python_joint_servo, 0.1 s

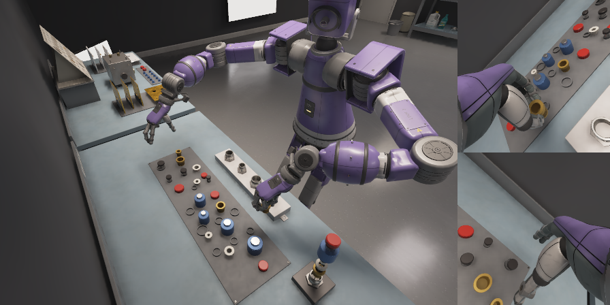R joints 88 55 -82 81 70 -49 21, 590 -300 163, 0 0 -100, 98 18 0, 96, tips 15 -12 123, 23 106 124, 6 106 125, -10 40 66. L joints 76 67 -84 122 43 -53 49, 435 205 115, 1 1 -100, -95 32 -1, 24, tips 15 -25 124, 24 -64 125, 6 -64 125, -10 -43 56. Torso joints 518. Base. Camera 814 573 789, -41 -64 -65, -83 55 -2
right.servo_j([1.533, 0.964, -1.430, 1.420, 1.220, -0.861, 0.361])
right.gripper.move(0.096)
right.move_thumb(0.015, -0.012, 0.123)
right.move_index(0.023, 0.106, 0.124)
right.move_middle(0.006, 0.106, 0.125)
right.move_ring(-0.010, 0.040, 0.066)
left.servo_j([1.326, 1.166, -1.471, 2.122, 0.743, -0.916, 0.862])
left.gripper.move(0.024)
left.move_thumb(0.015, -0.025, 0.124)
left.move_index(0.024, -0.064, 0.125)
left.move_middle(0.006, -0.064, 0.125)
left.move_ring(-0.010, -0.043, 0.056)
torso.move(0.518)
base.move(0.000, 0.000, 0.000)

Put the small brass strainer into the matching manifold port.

right.servo_j([1.534, 0.964, -1.430, 1.420, 1.219, -0.862, 0.363])
left.servo_j([1.290, 1.207, -1.506, 2.257, 0.743, -0.847, 0.734])
left.gripper.move(0.009)
left.move_thumb(0.017, -0.041, 0.121)
left.move_index(0.023, -0.056, 0.123)
left.move_middle(0.006, -0.057, 0.122)
